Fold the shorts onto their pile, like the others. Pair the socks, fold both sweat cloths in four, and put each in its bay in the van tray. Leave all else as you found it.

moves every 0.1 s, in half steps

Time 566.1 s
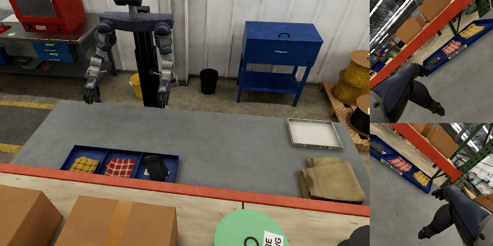C545 R346748563496597474485474404096t515488623i521606624m504606625r487607622l472604602e316756649 L458748550497597475515526595096t515512623i521395625m504394626r488393622l472396602e470766635

hold
hold
hold
hold
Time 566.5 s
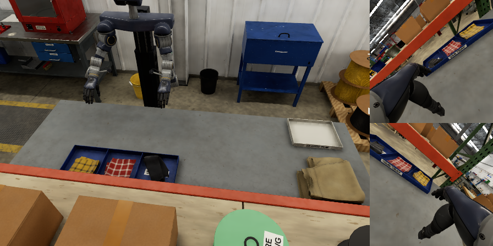C545 R346748563496597475485474404096t515488623i521606624m504606625r487607622l472604602e316756649 L458748550497597475515526595096t515512623i521395625m504394626r488393622l472396602e470766635

hold
hold
hold
hold
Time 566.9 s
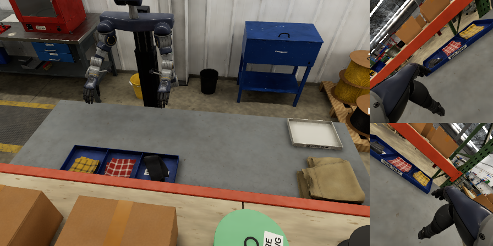C545 R346748563496597474485474405096t515488623i521606624m504606625r487607622l472604602e316756649 L458747551497597474515526595096t515512623i521395625m504394626r488393622l472396602e470766635

hold
hold
hold
hold
